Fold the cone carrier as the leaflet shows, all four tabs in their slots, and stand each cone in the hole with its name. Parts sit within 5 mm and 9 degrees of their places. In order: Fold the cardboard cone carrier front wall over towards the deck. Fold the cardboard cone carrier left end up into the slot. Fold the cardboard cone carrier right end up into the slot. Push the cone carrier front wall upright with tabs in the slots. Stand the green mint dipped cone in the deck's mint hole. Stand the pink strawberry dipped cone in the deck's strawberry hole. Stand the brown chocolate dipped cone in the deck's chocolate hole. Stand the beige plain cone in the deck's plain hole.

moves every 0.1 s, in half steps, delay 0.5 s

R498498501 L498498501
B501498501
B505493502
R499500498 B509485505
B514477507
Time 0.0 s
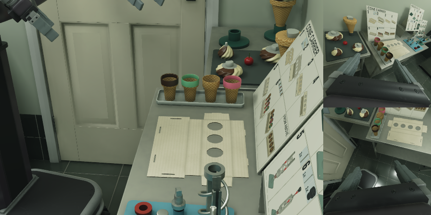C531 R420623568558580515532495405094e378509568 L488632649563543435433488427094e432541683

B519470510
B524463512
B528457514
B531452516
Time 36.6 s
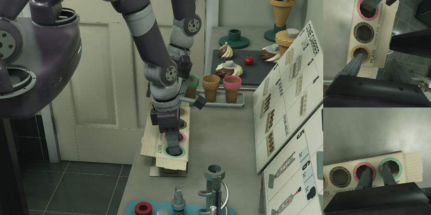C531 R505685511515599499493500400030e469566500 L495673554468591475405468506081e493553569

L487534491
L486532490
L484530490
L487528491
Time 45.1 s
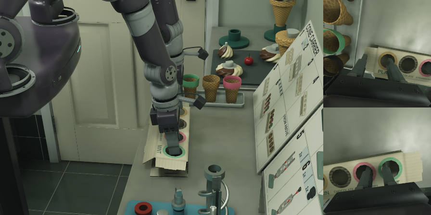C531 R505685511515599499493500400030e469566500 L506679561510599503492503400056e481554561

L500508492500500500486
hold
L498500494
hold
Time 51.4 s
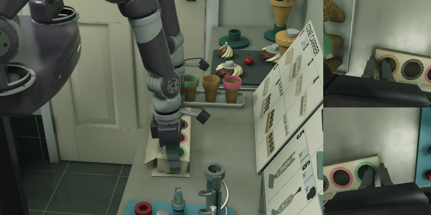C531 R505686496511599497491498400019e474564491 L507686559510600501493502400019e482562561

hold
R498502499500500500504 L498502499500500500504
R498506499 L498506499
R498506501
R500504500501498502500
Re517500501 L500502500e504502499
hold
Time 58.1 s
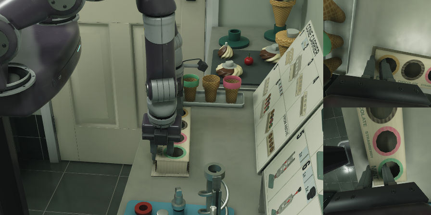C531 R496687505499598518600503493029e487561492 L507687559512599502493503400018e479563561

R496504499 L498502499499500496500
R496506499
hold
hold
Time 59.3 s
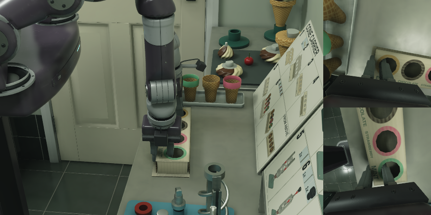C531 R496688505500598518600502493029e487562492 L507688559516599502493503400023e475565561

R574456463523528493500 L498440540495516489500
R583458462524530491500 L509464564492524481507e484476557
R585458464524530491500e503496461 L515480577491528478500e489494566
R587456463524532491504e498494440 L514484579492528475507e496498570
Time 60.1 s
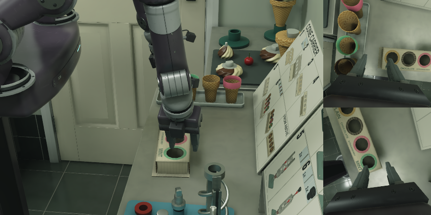C531 R513671495513594533596497471048e485551478 L507670569532594493480499402057e463551569

R538478482511514495500e501506481 L505492538497514489500
R513492494e502506493
Re499500498
hold
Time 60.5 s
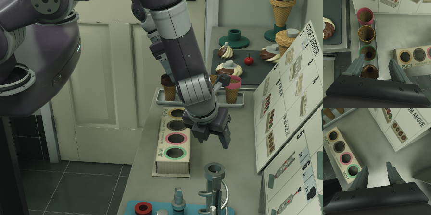C531 R530663487526586545587499451052e485550466 L510667585546587480461499408070e462551585

R498498499
hold
L503508497
L512524492
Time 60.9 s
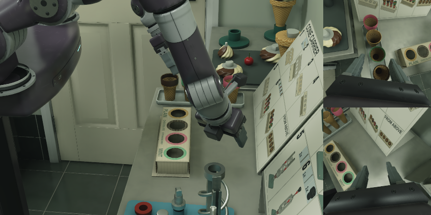C531 R537659484532582548582500443052e485551462 L512666592550583473453500412070e462553594

L519536488
L521538487
L519532488
L515528489
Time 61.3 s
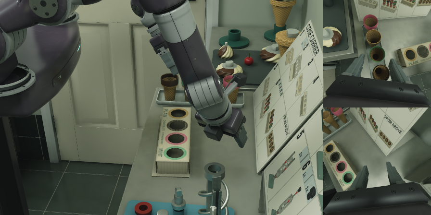C531 R537659484533582548582500443052e485551462 L512666592550583474454500411070e462553594

L510520493
hold
hold
hold
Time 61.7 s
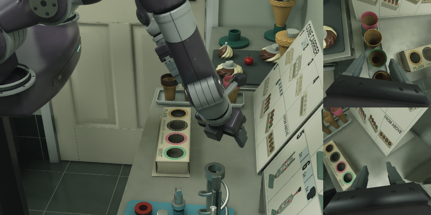C531 R538659484533582548582500443052e485551462 L516673589549583474453500411070e466559593

L498498499502500499497
hold
hold
L498498501500500500497
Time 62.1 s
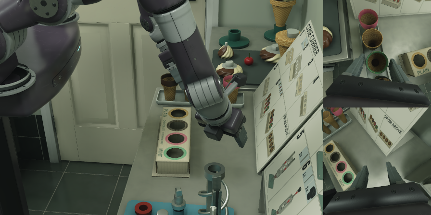C531 R537659484533582548582500443052e485551462 L518677588550583474454500411070e468564593

hold
L498498501499500498497
hold
L498498499500500500497
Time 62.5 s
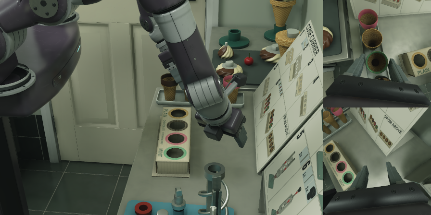C531 R537659484533582548582500443052e485551462 L518677588550583475454501411067e468564592

hold
L499498498500500500497
hold
L498498499500500500497
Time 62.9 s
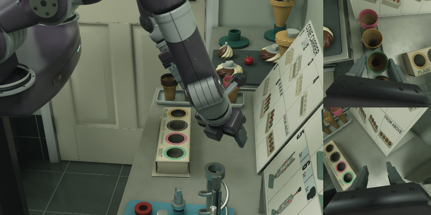C531 R537659484533582548583500443052e485551462 L518677588550583474454501411061e468564592

hold
hold
hold
hold
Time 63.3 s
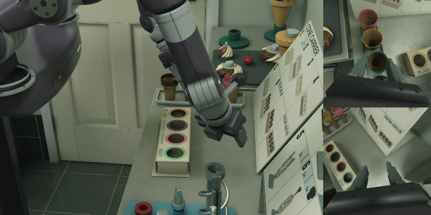C531 R537659484533582548583500443052e485551462 L518677588550583474454501411056e468564592

L499470496
L499442490
L495428462
L491434430498504501500
L486454404498514501500
L484476392498524501500
L480492387498530501500
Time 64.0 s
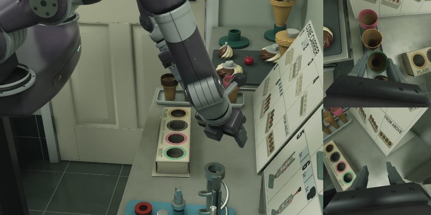C531 R538659484533582548583500443052e485551462 L518675588550583474454500411055e468562592

L478500386498532501500
L477502384499534498500
L477502384499534498500
L477500384498534499500
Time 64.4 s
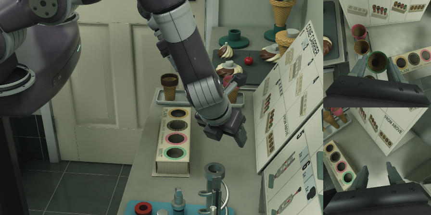C531 R537659484533582548583500444052e485551462 L517663576549583473451500413055e464550583

L476500386498534501500
L476500386498534501500
L476502386498534501500
L476502386498534501500
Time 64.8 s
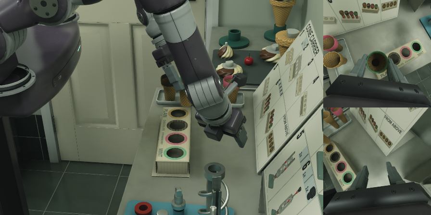C531 R538659484533582548583500444052e485551462 L513663553542583463433501426055e463550572

L475502390498534501500
L479500402498530501500
L483498422498524499500
L489498455498514499500
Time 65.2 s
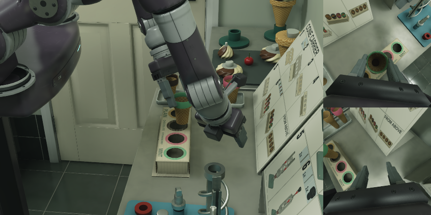C531 R537659484533582548582500443052e485551462 L509663529532583455418501443055e464551561

hold
L498498499
hold
L498502501
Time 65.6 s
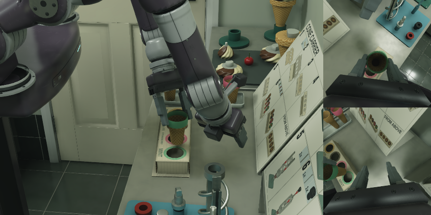C531 R537659484533582548582500443052e485551462 L505664507521583449407500463055e466553549

L499520502500502500500
L497538503
L497550503
L499548502
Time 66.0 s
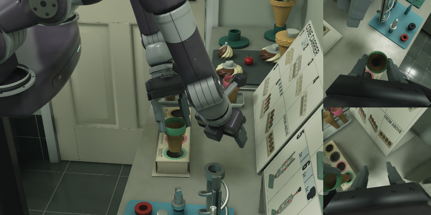C531 R537659484533582548583500443052e485551462 L503664502518583447405500469055e466553546

L499540502
L499526502500500500515
L496512501
L498502501
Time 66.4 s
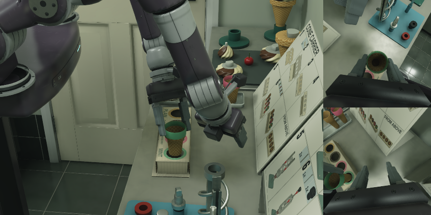C531 R537659484533582548582500443052e485551462 L503668502517583447405500470055e468557546

hold
hold
hold
hold
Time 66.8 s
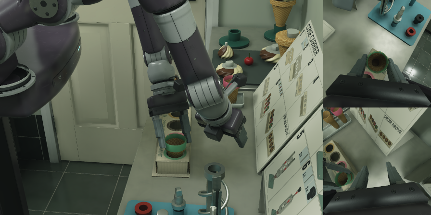C531 R537659484533582548582500443052e485551462 L503677502517583446405500470070e470565545

L494474514
L490450530499498498500
L496438547499496498500
L502444562500492500500
L523464577498484501500
L541486588498478501500
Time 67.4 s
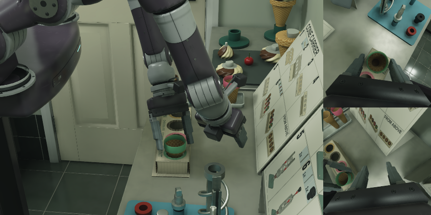C531 R537659484533582548583500443052e485551462 L503677502517583446405500470070e470565545

L550498596500474500500
L552500597500472500500
L552500597499472498500
L550500598499472498500
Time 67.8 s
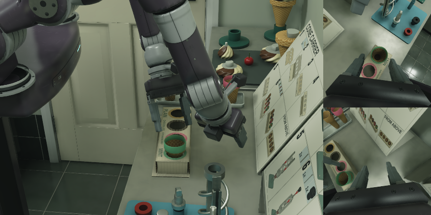C531 R537659484533582548583500444052e485551462 L503667511519583447406501467070e467555551

L550500598499472498500
L550502598501472498500
L552500597501472498500
L550500598499470498500
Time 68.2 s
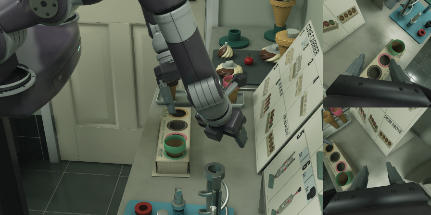C531 R538659484533582548583500443052e485551462 L513665529528582450413500451070e470553562

L550500598499472498500
L550500598500472500500
L550498598502472499500
L550498596501472498500
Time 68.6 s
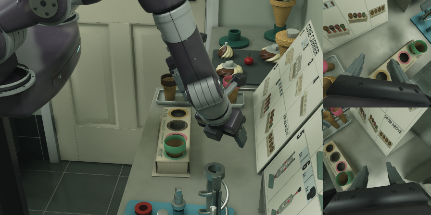C531 R537659484533582548582500443052e485551462 L523665549538581455424500435070e473555573

L543498585499474498500
L533498567499480498500
L518498538501488498500
L507498515
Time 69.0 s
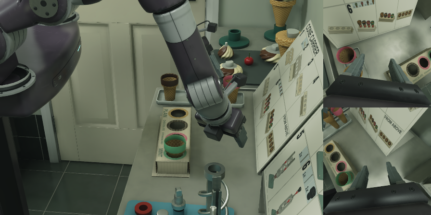C531 R537659484533582548582500443052e485551462 L534666569546580463438499422070e476557582

hold
hold
L510514493
L521532487
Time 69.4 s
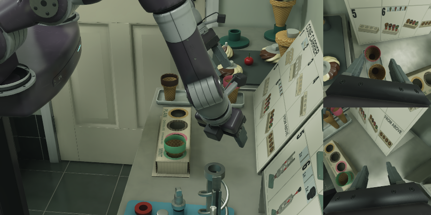C531 R537659484533582548582500443052e485551462 L543666586552580470452499412070e479560590

L525538486
L521534487500500500500
L519528488
L515524489
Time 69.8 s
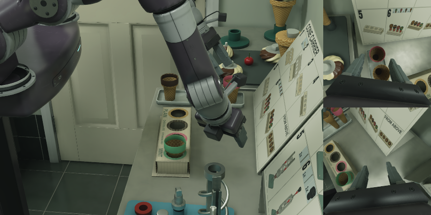C531 R537659484533582548582500443052e485551462 L544666588554580472454500411070e479561591

L508514493
hold
hold
L498496501500500500497
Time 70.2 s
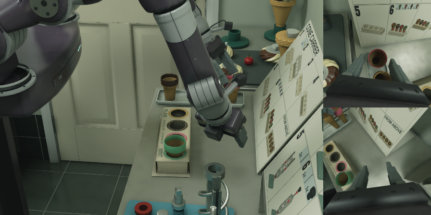C531 R538659484533582548582500443052e485551462 L549673585553580472454500411070e483568590

hold
L498498499
hold
hold
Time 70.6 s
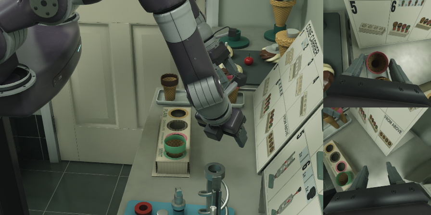C531 R537659484533582548582500443052e485551462 L551677584553580472454500411070e485572589

L498498499500500500497
hold
L498498499500500500497
hold
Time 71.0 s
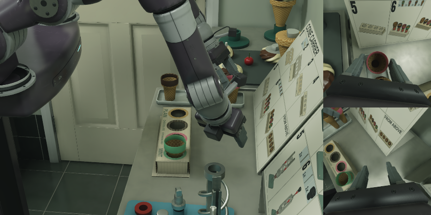C531 R537659484533582548583500443052e485551462 L551677584553580472454500411067e485572589

L498498501500500500497
hold
L498498499500500500497
hold
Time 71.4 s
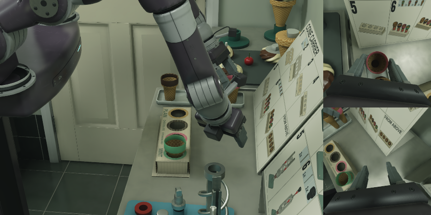C531 R537659484533582548583500443052e485551462 L551677584553580472454500411061e485572589

L498498499502500499497
hold
hold
hold
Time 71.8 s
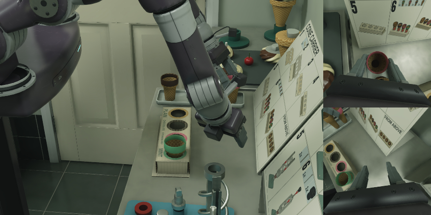C531 R537659484533582548583500443052e485551462 L551677584553580472454499411055e485572589

hold
L499468496
L496440487
L492430454499500498500
L484440419498502501500
L469454399498512501500
